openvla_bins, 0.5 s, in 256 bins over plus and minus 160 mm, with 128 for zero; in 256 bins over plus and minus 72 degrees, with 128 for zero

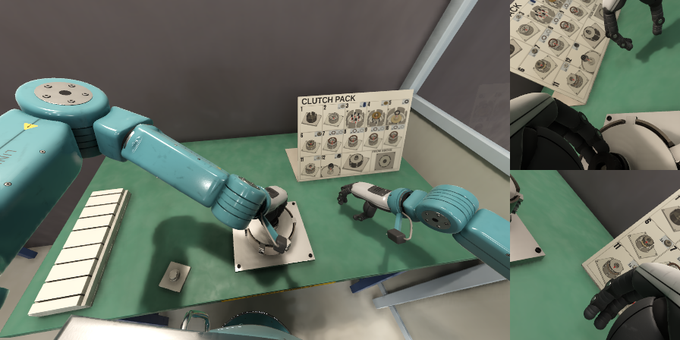R 283 114 543, -5 59 80, -43 -74 52, 40, tips 15 19 124, 23 74 125, 7 74 125. L 45 125 487, -1 68 74, -58 60 -55, 28, tips 16 -24 124, 24 -65 125, 7 -67 126. Base. Camera 545, 0 -68 -74

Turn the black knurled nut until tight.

128 128 128 128 128 128 107 128 128 128 128 128 128 128 128 128 128 130 127 127 182 186 33 128 128 128 128 128 128 128 128 128 128 128 128
